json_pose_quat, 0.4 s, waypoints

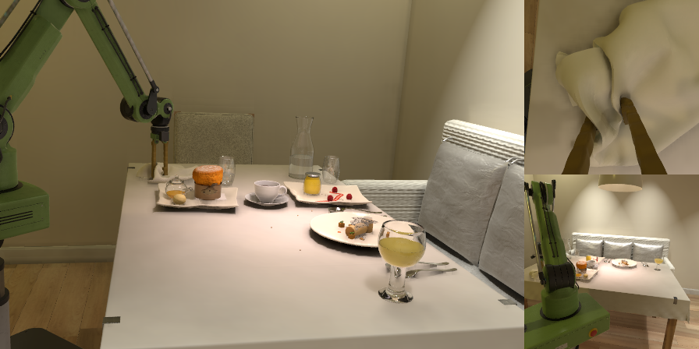R 708 -46 18, 1 0 -100, 94 -34 1, 25. Camera -790 -1472 499, 82 53 -22, 55 -83 6
{"arm": {"position": [0.708, -0.046, 0.018], "rotation": [0.003, 0.817, 0.576, 0.001], "gripper": 0.025}}

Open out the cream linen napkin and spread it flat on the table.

{"arm": {"position": [0.714, -0.049, 0.015], "rotation": [-0.002, 0.819, 0.574, -0.001], "gripper": 0.011}}
